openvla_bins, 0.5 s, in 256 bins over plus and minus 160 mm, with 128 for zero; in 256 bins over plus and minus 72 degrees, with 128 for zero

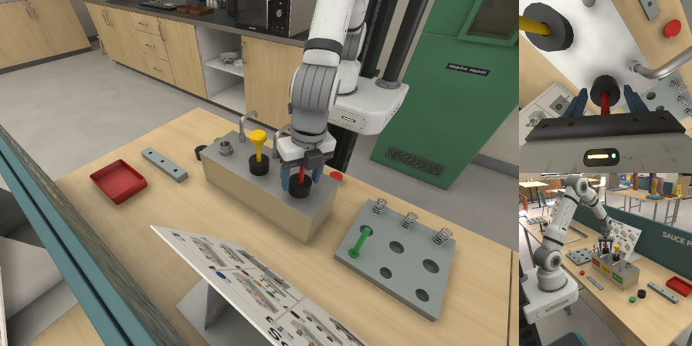R 96 19 545, 2 71 70, 96 -22 20, 67. Base. Camera 556, -2 -72 -70

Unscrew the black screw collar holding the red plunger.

128 128 128 127 128 129 36 128 128 128
